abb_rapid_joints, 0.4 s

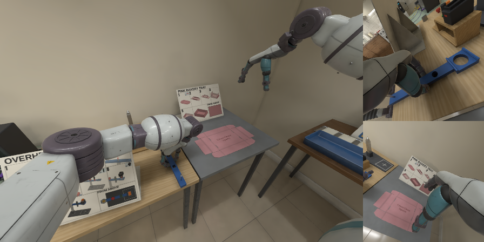R joints 34 94 15 101 91 -75 13, 619 -607 1246, 0 0 -100, 100 0 0, 119, tips 21 -13 152, 30 130 154, 6 130 155. L joints 107 -7 -103 71 80 -113 171, 663 -177 840, -1 0 -100, 3 -100 0, 26, tips 21 -34 153, 30 -81 154, 6 -81 154. Torso joints 448. Base. Head -25 33. Camera 212 -37 1424, 76 -35 -55, -42 -91 0
T_ROB_R: MoveAbsJ [34.3,94.4,14.9,101.3,91.2,-75.4,12.8], vmax, fine, tool0;
T_ROB_R: g_MoveTo 119.0;
T_ROB_R: Set_thumb [21.3,-13.5,151.9];
T_ROB_R: Set_index [30.0,129.6,153.6];
T_ROB_R: Set_middle [5.7,130.2,154.5];
T_ROB_L: MoveAbsJ [107.5,-6.7,-102.6,71.4,79.7,-113.0,170.6], vmax, fine, tool0;
T_ROB_L: g_MoveTo 26.1;
T_ROB_L: Set_thumb [21.4,-34.5,152.8];
T_ROB_L: Set_index [29.7,-80.7,154.4];
T_ROB_L: Set_middle [5.6,-81.3,154.3];
Set_torso [448.0];
Set_base [0.0,0.0,0.0];
Set_head [-24.5,33.5];

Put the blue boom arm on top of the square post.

T_ROB_R: MoveAbsJ [34.5,94.3,14.9,101.4,91.0,-75.7,12.8], vmax, fine, tool0;
T_ROB_L: MoveAbsJ [108.7,-6.1,-101.5,73.0,80.2,-114.4,170.5], vmax, fine, tool0;
T_ROB_L: g_MoveTo 11.6;
T_ROB_L: Set_thumb [23.6,-59.2,144.9];
T_ROB_L: Set_index [29.0,-64.0,149.4];
T_ROB_L: Set_middle [6.0,-73.4,151.8];
Set_base [0.1,0.1,0.0];
